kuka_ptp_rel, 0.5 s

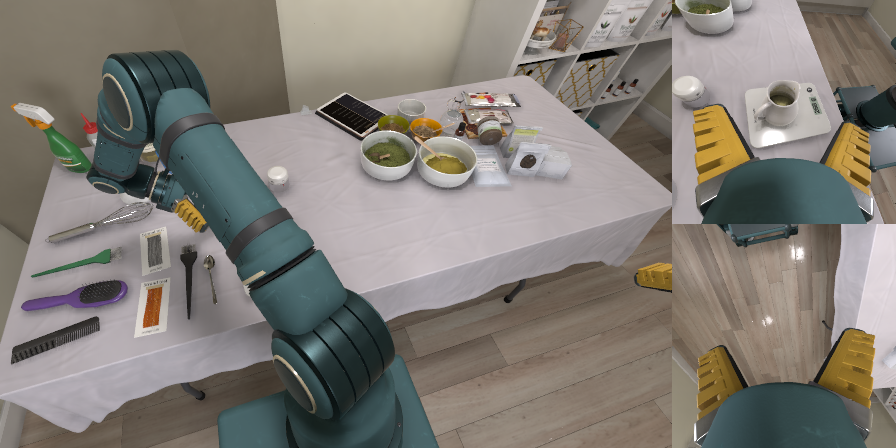R joints -44 32 -8 97 -13 64 44, 458 78 377, 0 0 -100, 0 100 0, 87. L joints 118 40 -9 85 -134 -95 -164, -93 607 186, 81 -21 -55, -25 -97 0, 87. Torso joints 105. Camera 31 71 754, 17 57 -80, 96 -29 0

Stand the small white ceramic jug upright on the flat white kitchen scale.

L: PTP_REL {A1 1.02, A2 -0.32, A3 -0.44, A4 -2.06, A5 -0.45, A6 -2.52, A7 0.72}
